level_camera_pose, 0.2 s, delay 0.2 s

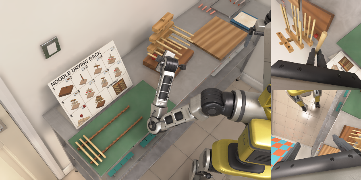R 546 809 829, 0 100 0, -99 0 17, 110. L 138 1021 936, -10 67 74, -46 62 -63, 9. Base. Camera 1253, 0 81 59, 100 0 0
R636702457500600500401500517110 L535755484490567574454562437009 B500500500

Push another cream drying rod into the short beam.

R637702457500600500401500517110 L550748503490556582459573445000
